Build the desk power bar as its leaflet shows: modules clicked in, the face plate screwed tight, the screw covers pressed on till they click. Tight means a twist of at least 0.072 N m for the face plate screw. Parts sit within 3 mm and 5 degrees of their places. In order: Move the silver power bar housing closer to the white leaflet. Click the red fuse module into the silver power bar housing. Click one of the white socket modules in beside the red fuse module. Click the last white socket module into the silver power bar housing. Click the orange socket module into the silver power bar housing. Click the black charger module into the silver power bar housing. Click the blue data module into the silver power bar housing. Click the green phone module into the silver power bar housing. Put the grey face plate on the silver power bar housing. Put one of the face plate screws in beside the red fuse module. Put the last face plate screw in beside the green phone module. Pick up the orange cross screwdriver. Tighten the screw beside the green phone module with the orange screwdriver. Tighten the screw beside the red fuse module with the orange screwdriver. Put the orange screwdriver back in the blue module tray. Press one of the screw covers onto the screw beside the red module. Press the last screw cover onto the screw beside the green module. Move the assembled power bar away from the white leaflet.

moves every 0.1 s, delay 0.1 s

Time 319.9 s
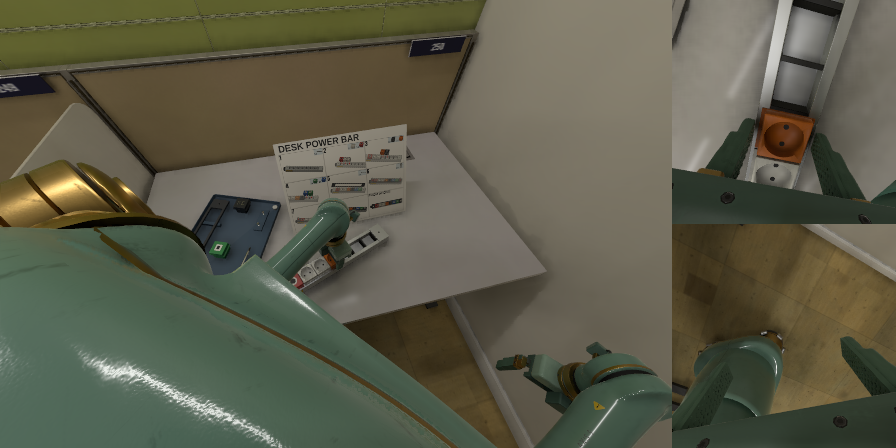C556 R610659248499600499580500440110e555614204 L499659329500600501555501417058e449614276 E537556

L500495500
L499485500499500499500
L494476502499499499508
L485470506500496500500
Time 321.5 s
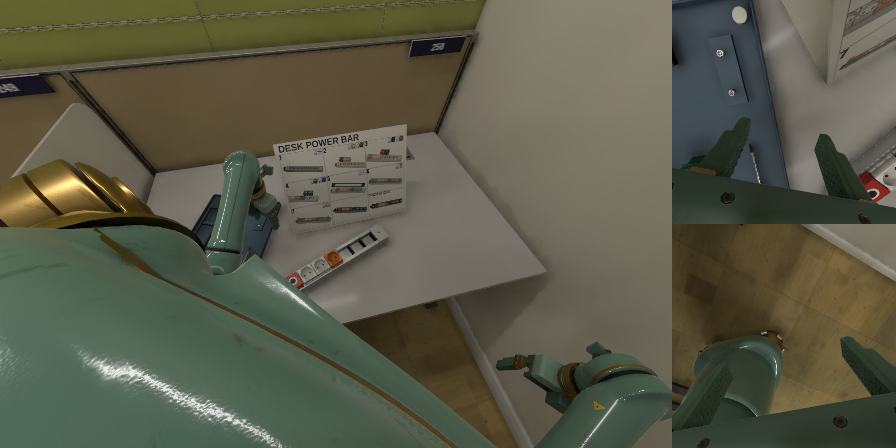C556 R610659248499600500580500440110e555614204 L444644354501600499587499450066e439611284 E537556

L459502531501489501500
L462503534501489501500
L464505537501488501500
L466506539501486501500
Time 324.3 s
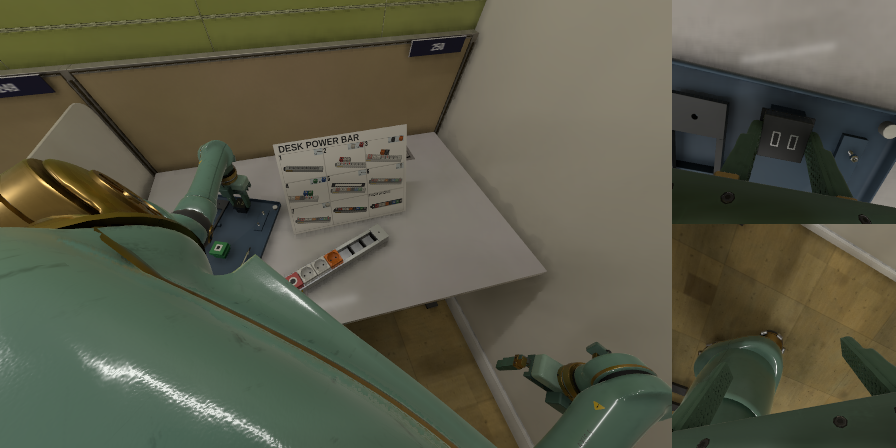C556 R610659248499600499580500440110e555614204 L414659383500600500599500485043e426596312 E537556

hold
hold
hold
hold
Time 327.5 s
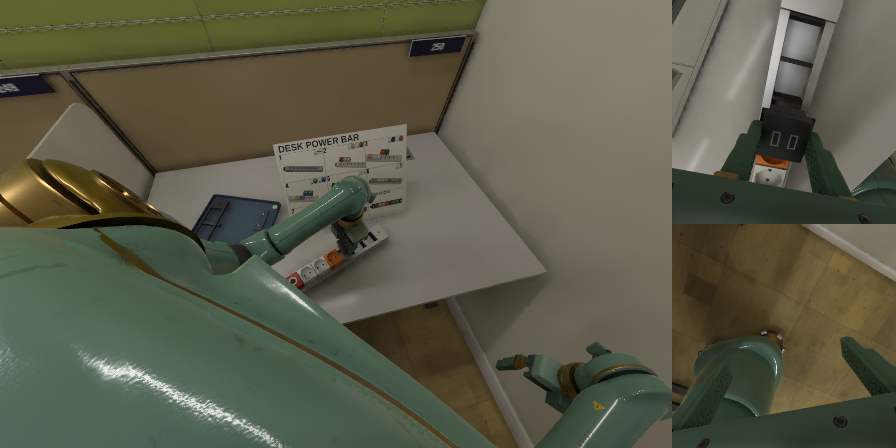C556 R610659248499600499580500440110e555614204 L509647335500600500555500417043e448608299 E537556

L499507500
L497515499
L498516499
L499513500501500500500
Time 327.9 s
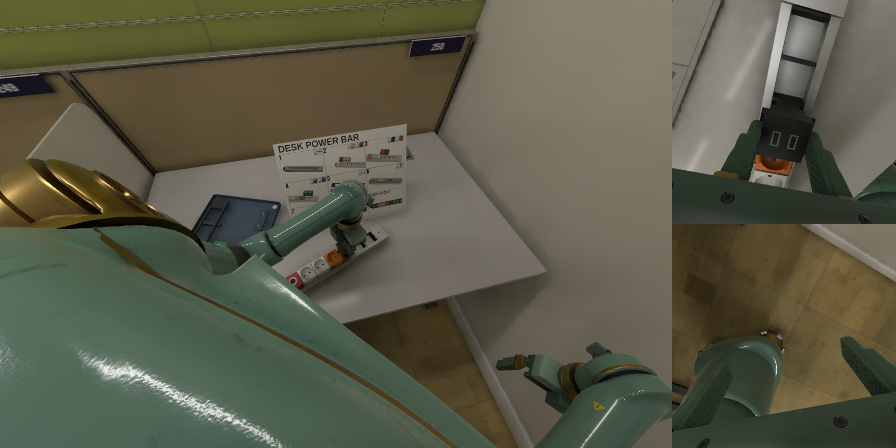C556 R610659248499600499580500440110e555614204 L508652335500600499555500417043e447608298 E537556

L499512500
L499513500
L500513500
L500512500
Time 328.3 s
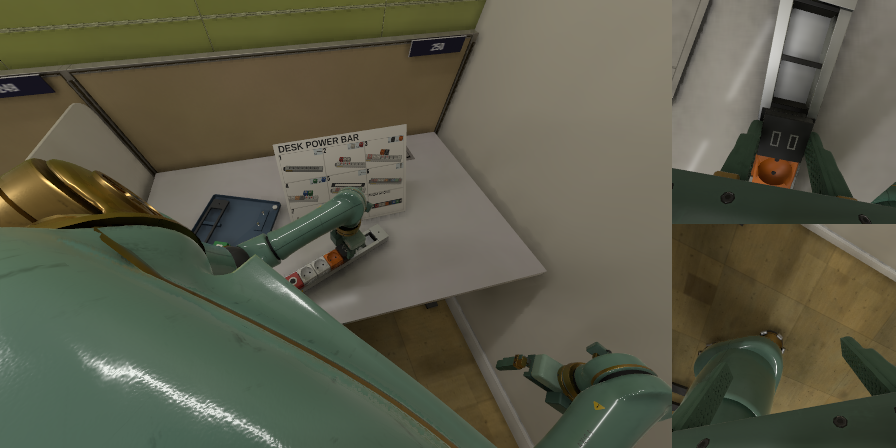C556 R610659249499600499580500440110e555614204 L508657335500600500555500416043e446609298 E537556

L499507500
hold
hold
hold
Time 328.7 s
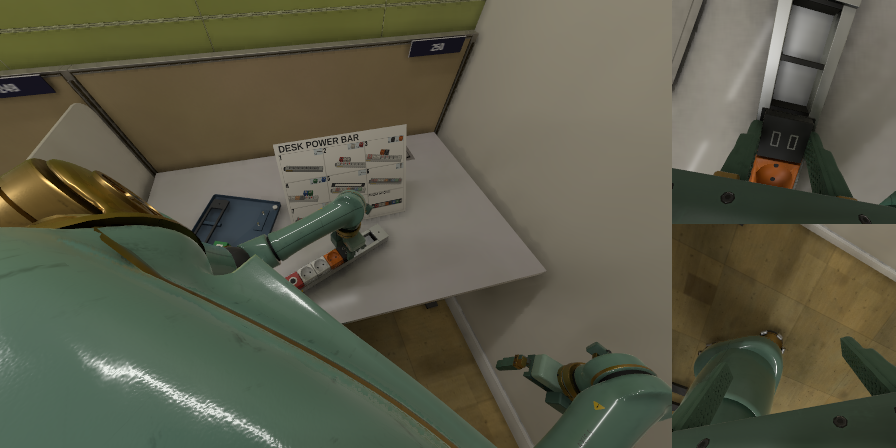C556 R610659249499600500580500440110e555614204 L508659335499600500555501416043e446609298 E537556

L500500500
hold
hold
hold
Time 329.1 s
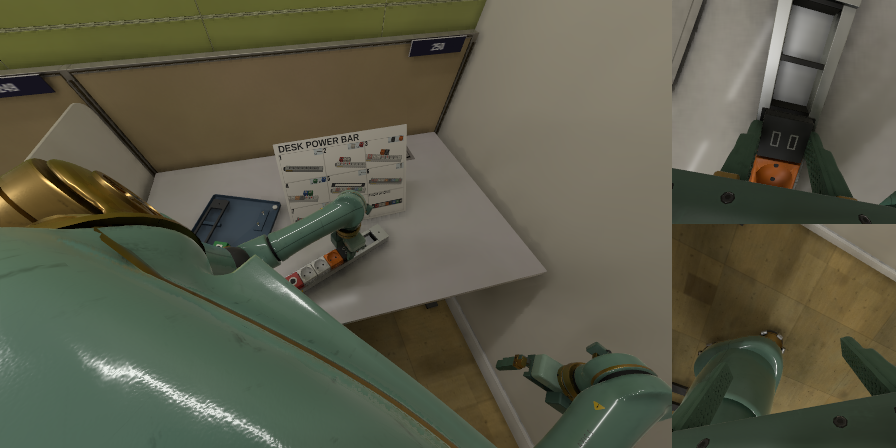C556 R610659248499600499580500440110e555614204 L508659335499600500555501416043e447609297 E537556

hold
hold
hold
hold
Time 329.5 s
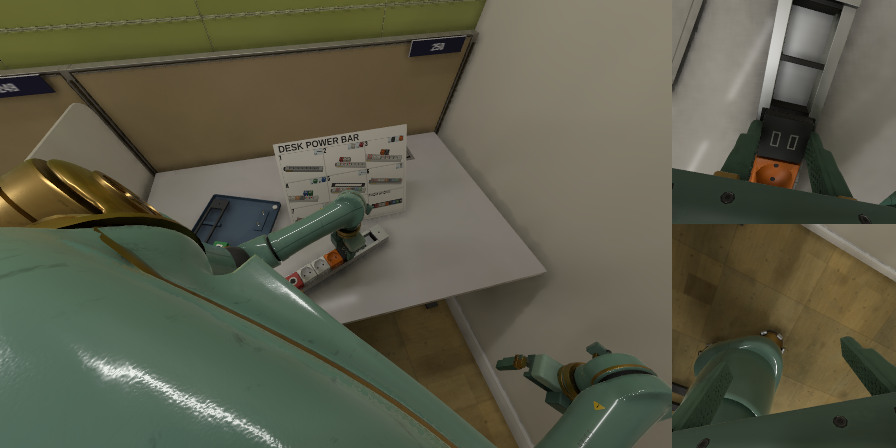C556 R610659248499600499580500440110e555614204 L508659335499600500555501416043e447609297 E537556

L500500500500500500515
hold
hold
L500492500
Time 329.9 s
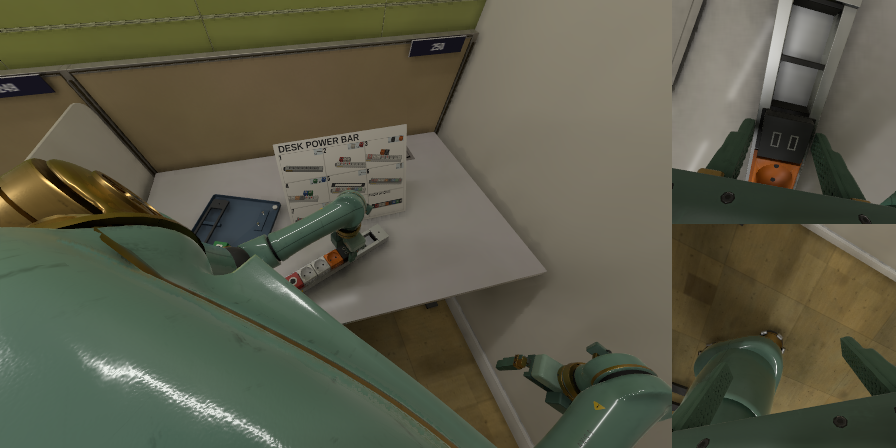C556 R610659248499600499580500440110e555614204 L508659335499600500555501416058e447609297 E537556

L499481500500500499508
L491473498500498499500
L478471494500495500500
L464479492500492501500
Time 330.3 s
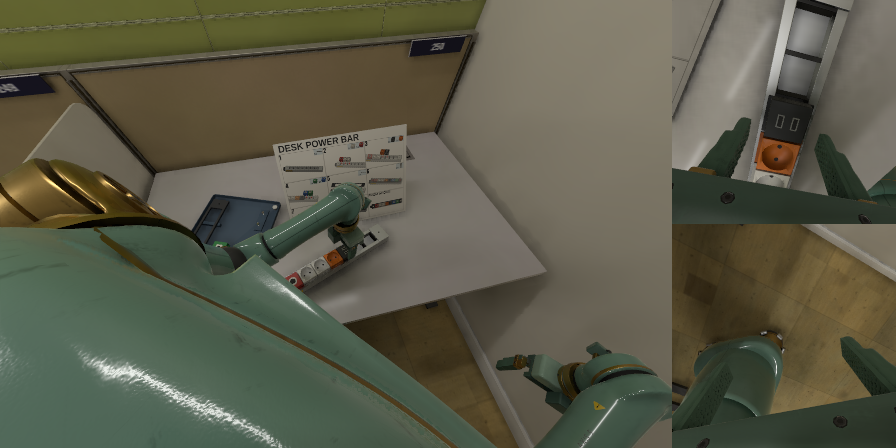C556 R610659248499600499580500440110e555614204 L505650334501600500557500418066e445609297 E537556

L454492489499489501500
L448500487499488501500e455495478
L445502487500487500500e453491473
L446502487500488500500e454487472
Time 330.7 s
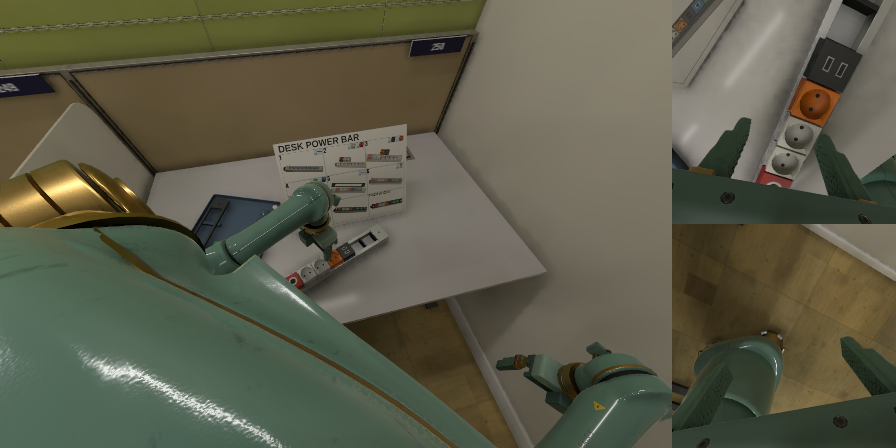C556 R610659248499600499580500440110e555614204 L486647329500600500569500428066e429607291 E537556

L445502487500488501500e456484470
L446502487499488501500e461482467
L446501487499488501500e465480464
L446501486500488501500
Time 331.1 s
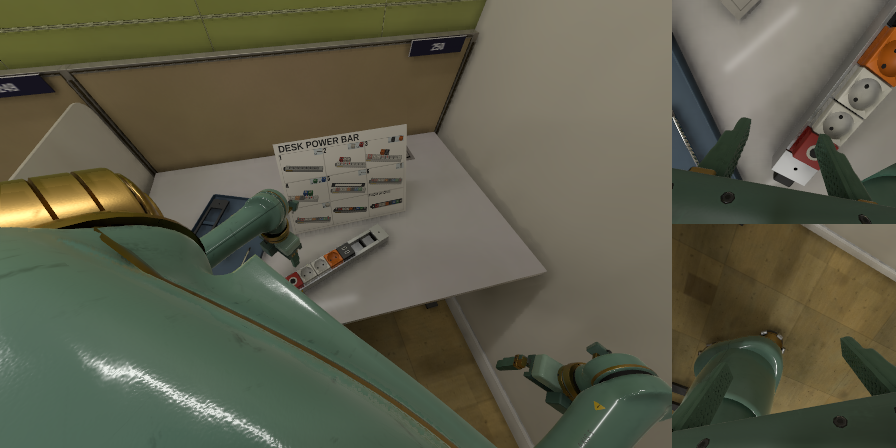C556 R610659248499600499580500440110e555614204 L463647324501600500581499442066e410601277 E537556

L447502486500488501500
L447502487500488501500
L447501487500487500500e486479460
L447501487500487500500e491480460
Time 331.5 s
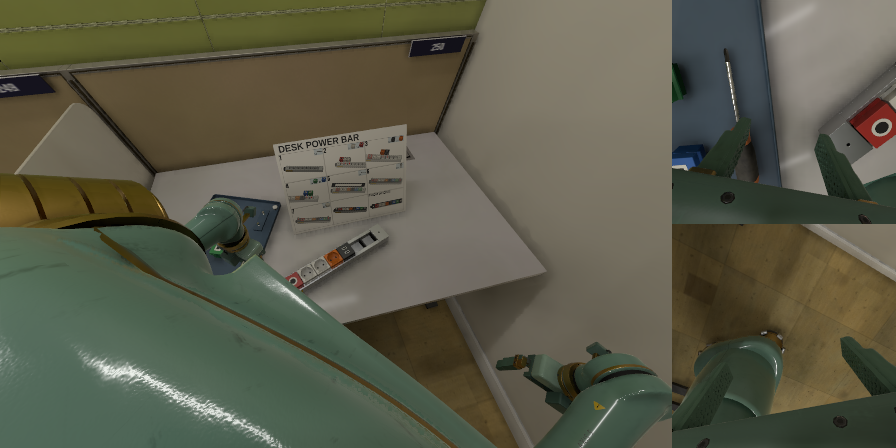C556 R610659248499600500580500440110e555614204 L440648318501600500590499457066e398590260 E537556

L447501486500488501500e495481464
L447501486500489501500
L446501487500488501500e501486471
L453501489500489501500e510498475
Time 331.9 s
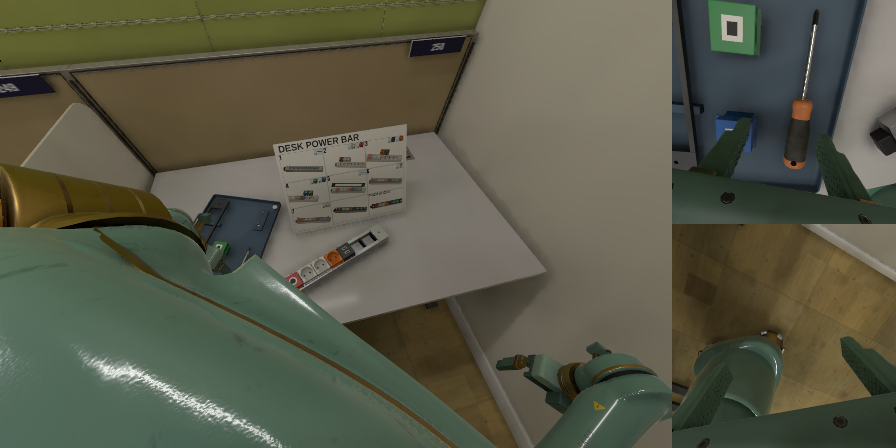C556 R610659248499600499580500440110e555614204 L416649312501600500597499474066e395582245 E537556

L464501490500492501500e511502482
L478501493500495501500
L491501497
L498500500
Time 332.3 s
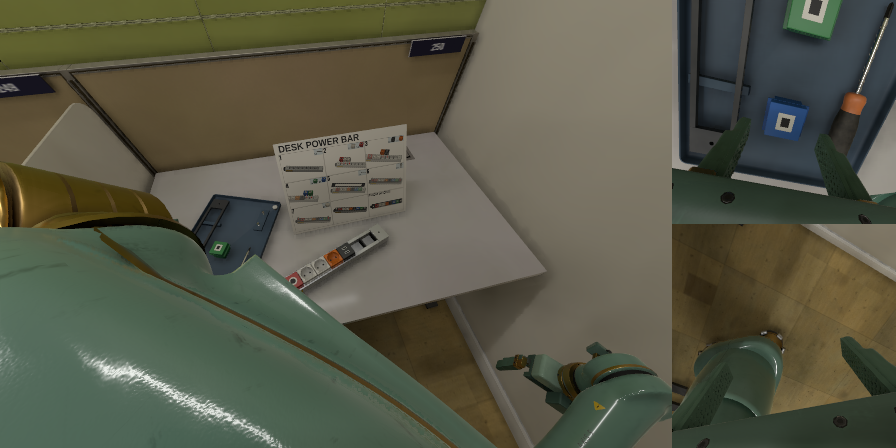C556 R610659249499600499580500440110e555614204 L403649308501600500599499485066e398580237 E537556

hold
hold
hold
L502510500
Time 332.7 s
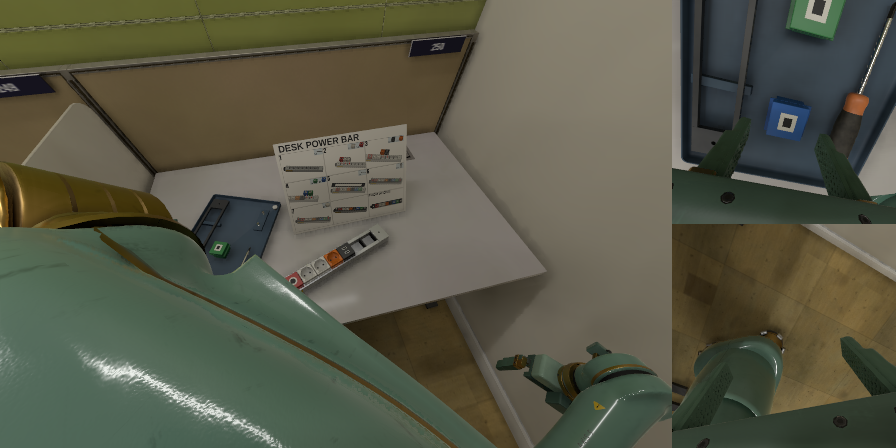C556 R610659248499600499580500440110e555614204 L403649308500600500599500485066e398580237 E537556

L504519499
L503519498500499500500
L502515499
L501514499
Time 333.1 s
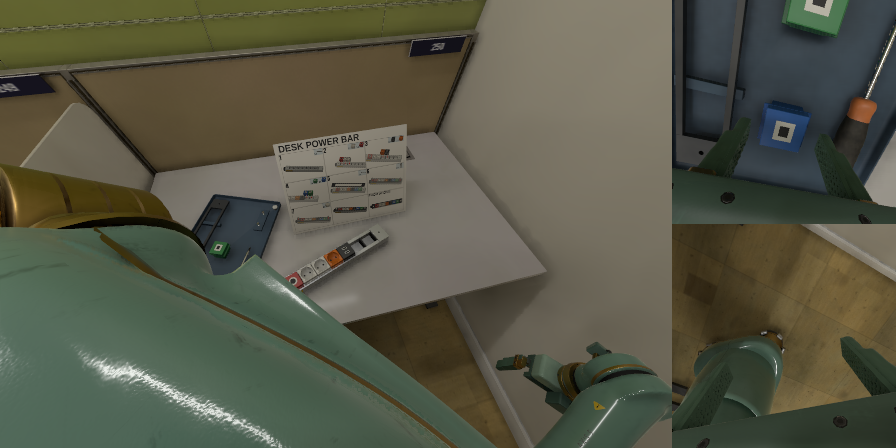C556 R610659248499600499580500440110e555614204 L404656308500600500599500486066e401584237 E537556

L500512499
L500507500
L500502500
hold
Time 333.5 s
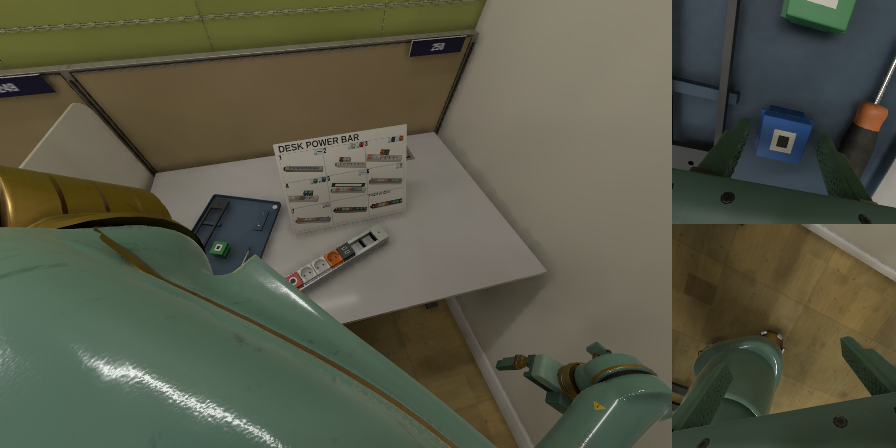C556 R610659248499600499580500440110e555614204 L404660308500600500599500486066e403586238 E537556

L500499500500500500460
L500500500500500500460
L500500500500500500460
L500500499500500500490
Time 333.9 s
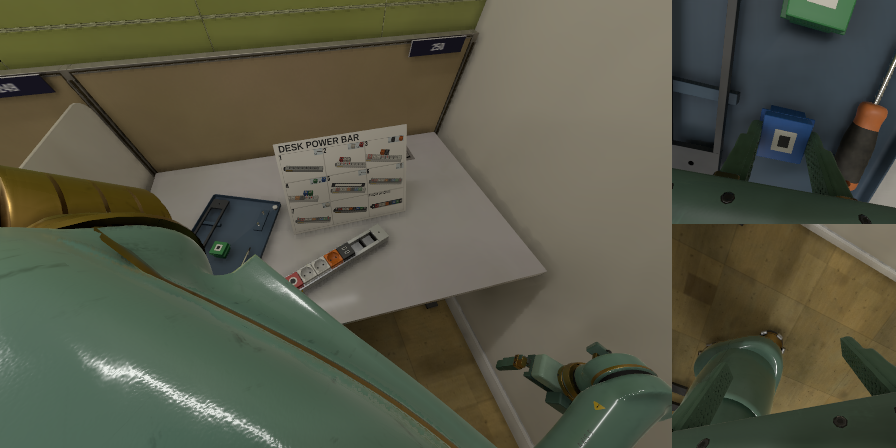C556 R610659248499600499580500440110e555614204 L404660308500600500599500486043e403586238 E537556

L500500499500500500490
L500500500500500500490
hold
hold
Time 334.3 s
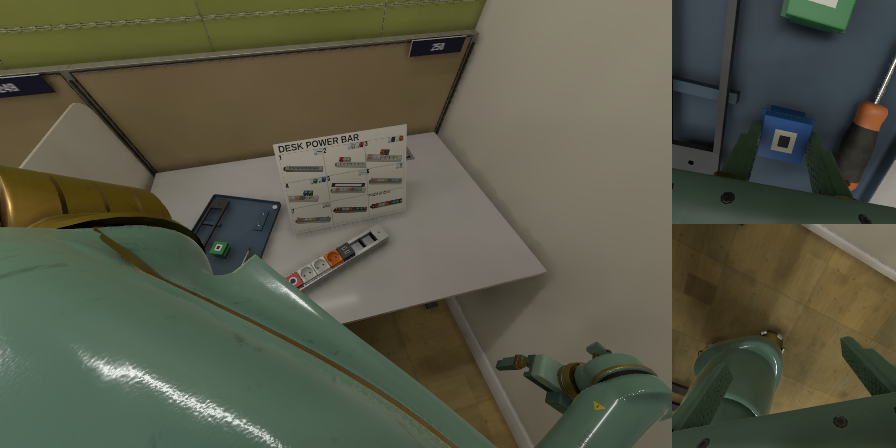C556 R610659249499600499580500440110e555614204 L404660308500600500599500486043e403586237 E537556

hold
hold
L500486500e498496497
L501472501
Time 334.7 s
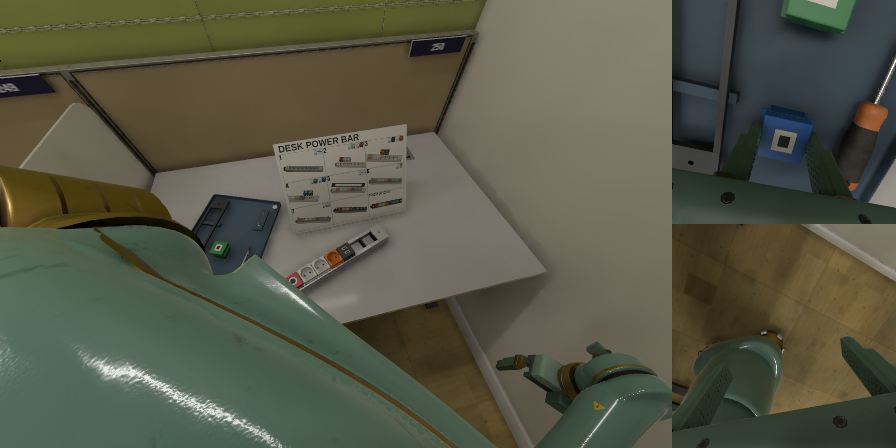C556 R610659248499600499580500440110e555614204 L404660308500600500599500486043e403586238 E537556

L510464503500502500500
L521464506500505500500
L536477510500508499500
L548493514499510499500e496511525
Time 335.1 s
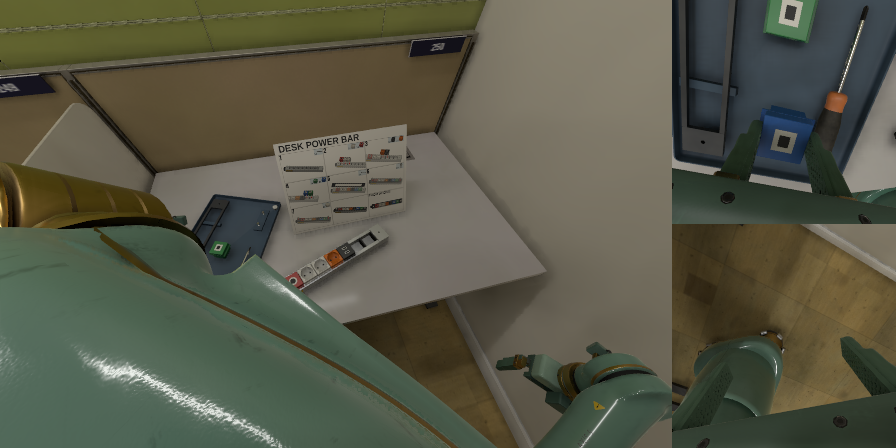C556 R610659249500600499580500440110e555614204 L410645310500600501598501481043e398581238 E537556

L553500516499511500500e500519531
L553501516500511500500e503520535
L553501515500511499500e505520538
L553500515500512499500e509520540
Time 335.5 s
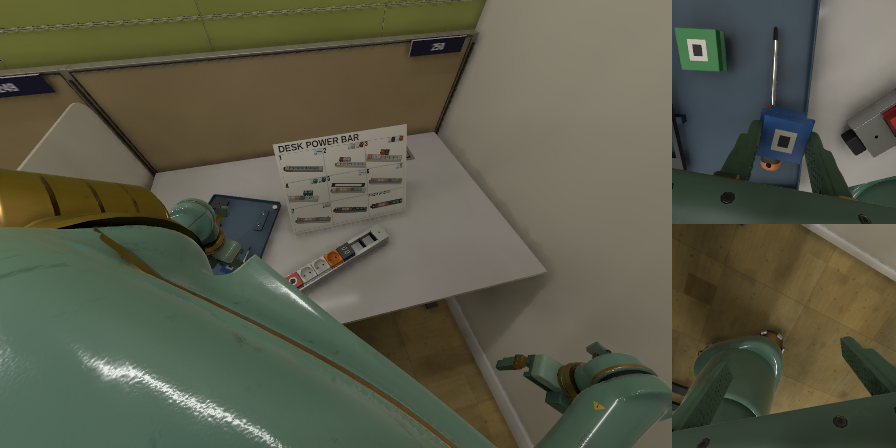C556 R610659248499600499580500440110e555614204 L433645316499600500594501465043e398587250 E537556

L553500515500512499500e514520542
L553501515500511499500e519520543
L553501514500511499500e524521542
L553500515500511499500e530520541
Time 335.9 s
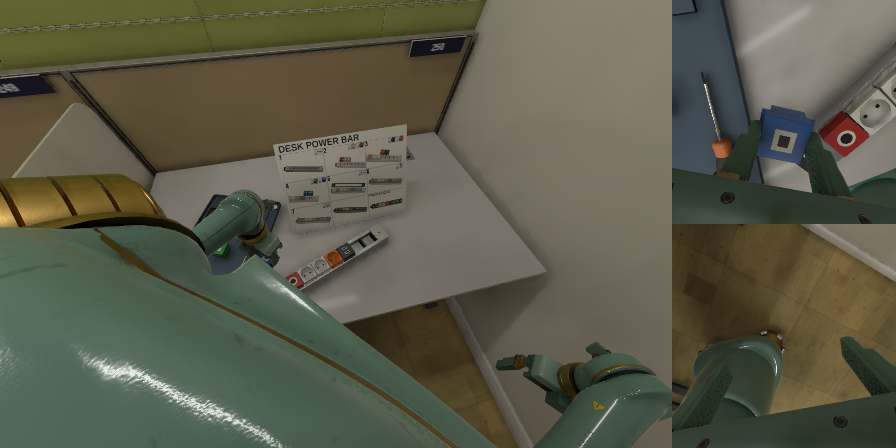C556 R610659248499600499580500440110e555614204 L456646323499600500586501450043e404596269 E537556

L553500515500511499500e535518538
L553501515500511499500e539516534
L553501514500511499500e543514530
L553500514500511499500e545512527
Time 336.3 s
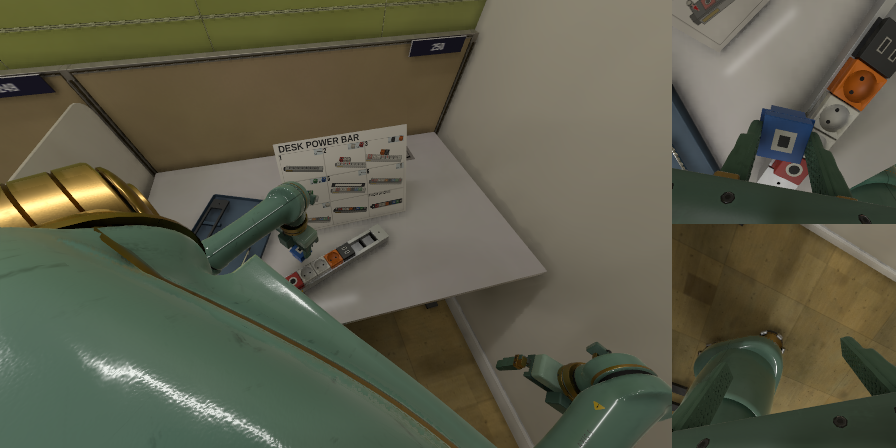C556 R610659248500600499580500440110e555614204 L478646330499600500577501436043e418604286 E537556

L553500514500511499500e547509524
L554500514500511499500e548505521
L553500514500511499500e548501519
L551500513500511499500e546499517
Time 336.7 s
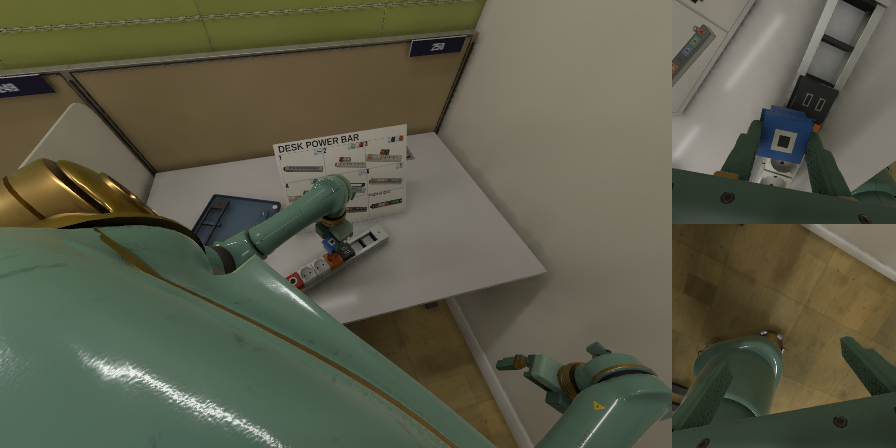C556 R610659248500600499580500440110e555614204 L501646336499600500565501424043e439608297 E537556

L543500511500510499500
L532500508500507499500
L518500504
L506500500500501498500
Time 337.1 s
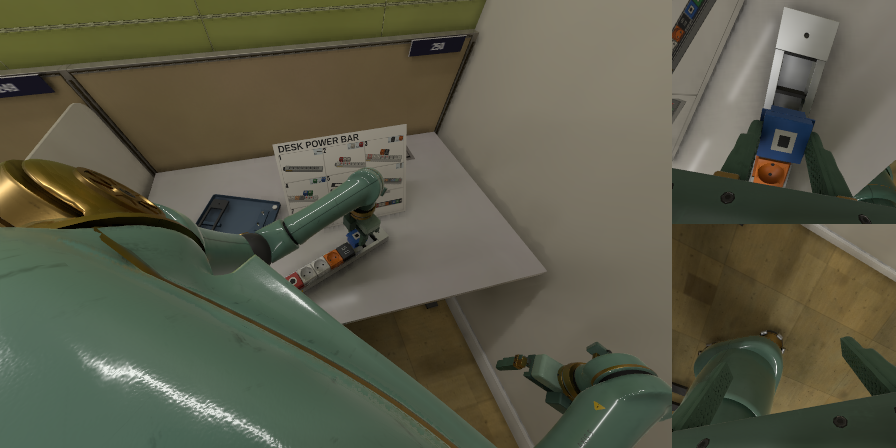C556 R610659248499600499580500440110e555614204 L518646341499600500555501417043e456606304 E537556

hold
hold
L499508500
L499516500
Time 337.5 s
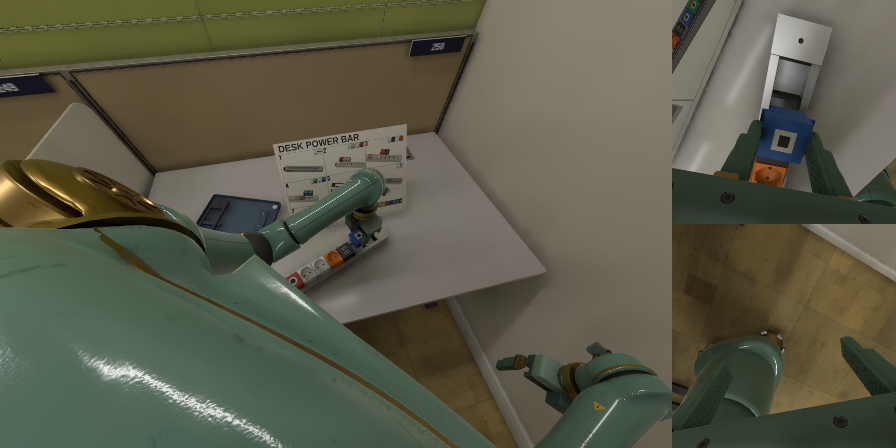C556 R610659248499600499580500440110e555614204 L518647341501600500555500416043e457606304 E537556

L498517500
L499514500
L499513500
L500513500
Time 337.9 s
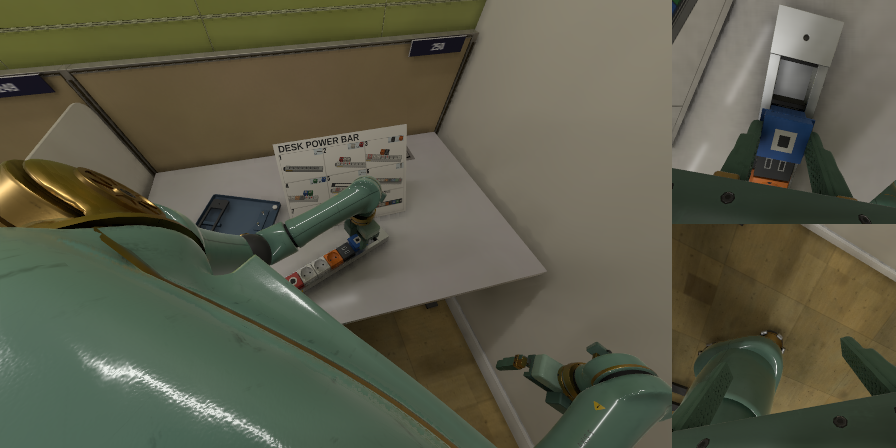C556 R610658248499600499580500440110e555614204 L518654341500600500555500416043e456606304 E537556

L499514499
L499512499
L499507499
L499505499
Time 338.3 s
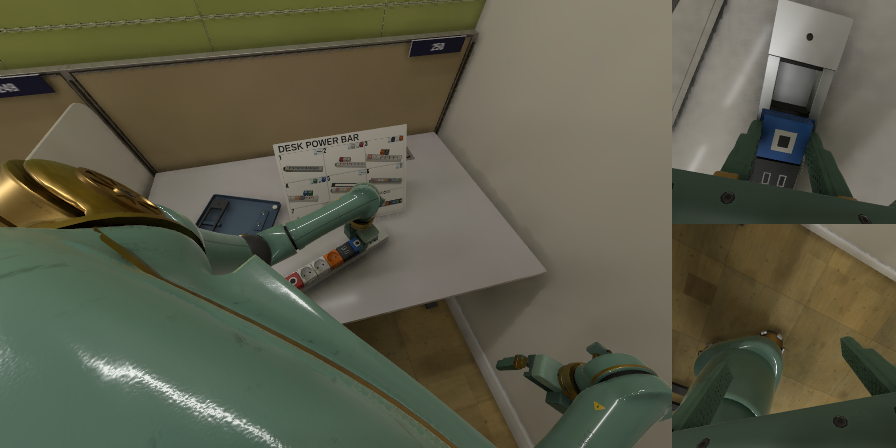C556 R610659249499600499580500440110e555614204 L518659342500600501555500416043e456606304 E537556

hold
L499504499499500500500
hold
hold
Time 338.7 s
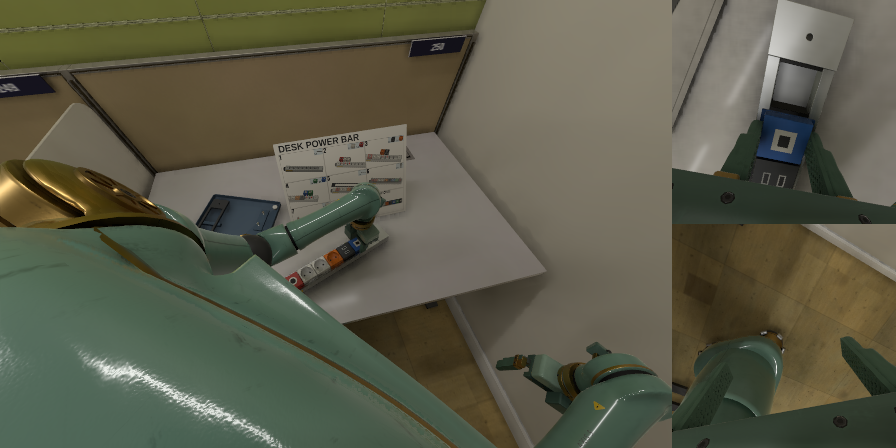C556 R610659249499600499580500440110e555614204 L518659342500600501555501416043e456606304 E537556

L500500500500500500500
hold
hold
hold
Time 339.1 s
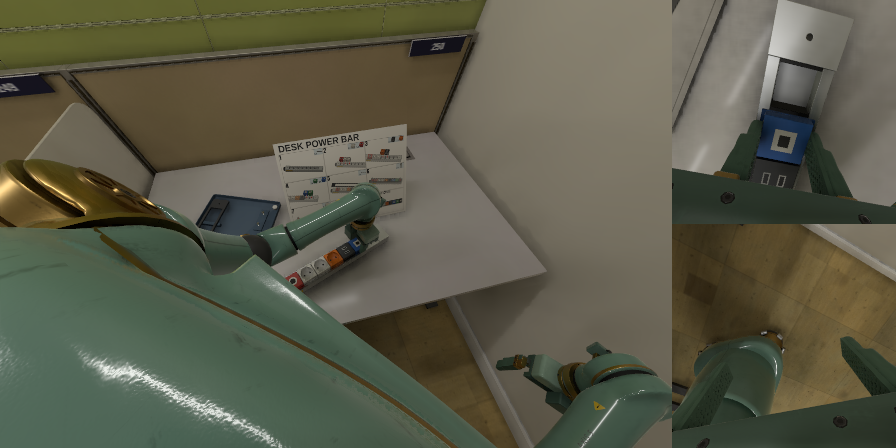C556 R610658248499600499580500440110e555614204 L518659341500600501555501416043e456606303 E537556

hold
hold
hold
hold
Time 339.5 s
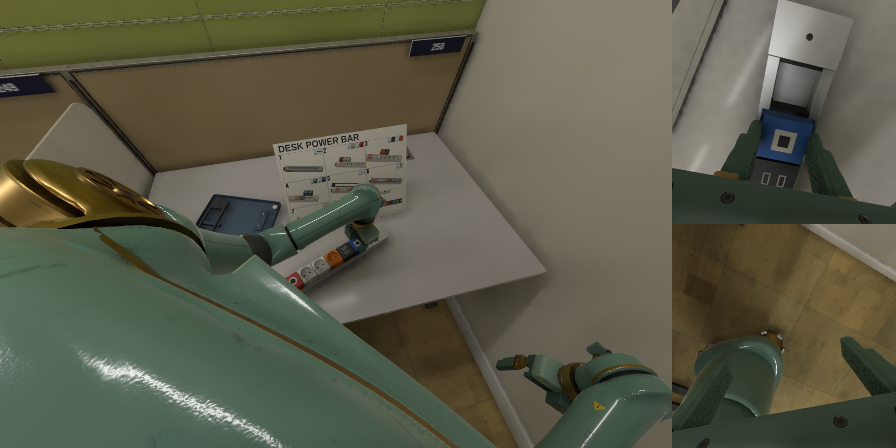C556 R610658248499600499580500440110e555614204 L518659341500600501555501416043e456606304 E537556

L500500500500500500515
hold
hold
L500492499
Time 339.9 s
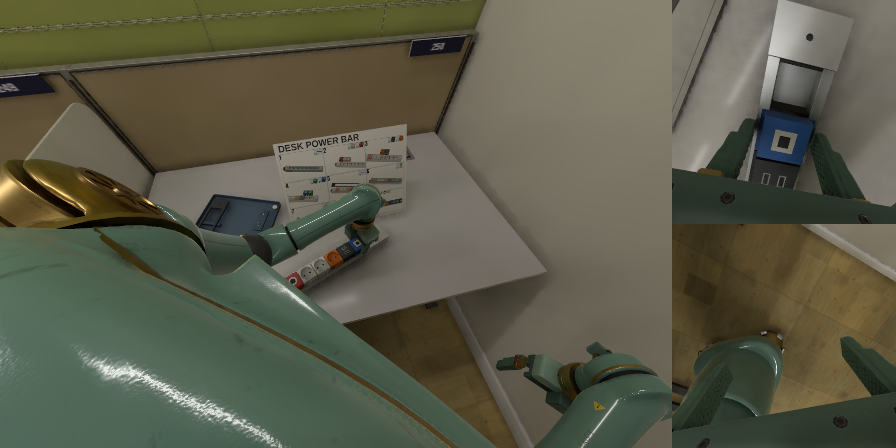C556 R610658248499600499580500440110e555614204 L518659341500600501555501416058e456606303 E537556

L499480499499500500508
L490473499499498500500
L476472499500494500500
L461480499500491500500
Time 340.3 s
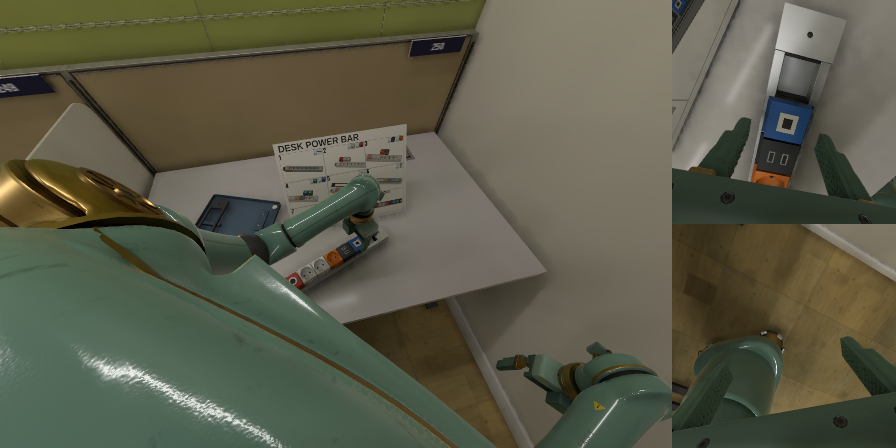C556 R610659248499600499580500440110e555614204 L515650341500600500557500418066e455606303 E537556

L451492498499489500500
L446500498499489501500
L444502498499488501500
L443502497499488501500e455494482
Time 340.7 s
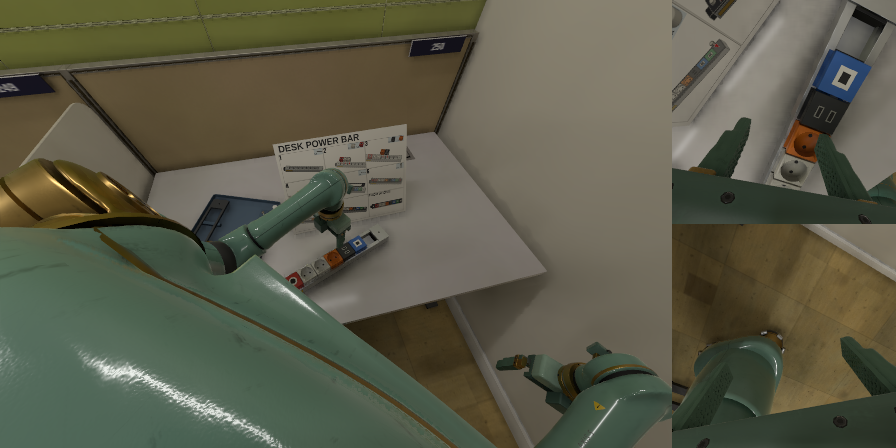C556 R610659248499600499580500440110e555614204 L494647340500600500569500428066e439607299 E537556

L444501497499488500500e457492479
L444501498500488501500e459489479
L444502498500488501500e461487478
L444502497500487501500e465487476
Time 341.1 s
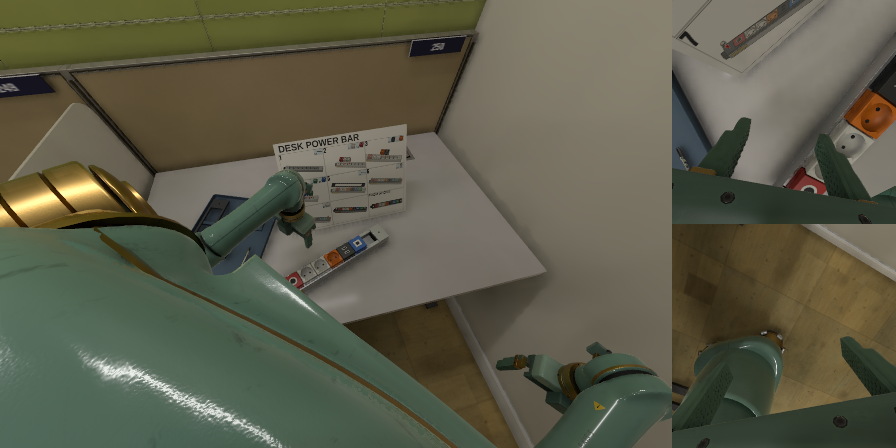C556 R610659248499600499580500440110e555614204 L470647339501600500581500441066e420603291 E537556

L444501497500488501500e469487474
L444501498500488501500e474486474
L445501498500488501500e479487474
L445501497499488501500e483488475
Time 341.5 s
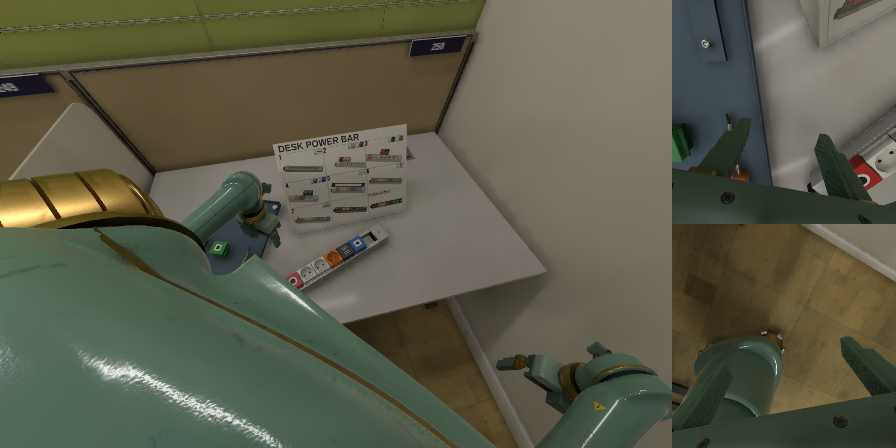C556 R610658248499600499580500440110e555614204 L446648338501600500590500457066e406597280 E537556

L445502497499488501500e486489476
L445502497500488501500e488490478
L444501497500488501500e490491481
L451501498500489501500e493493486
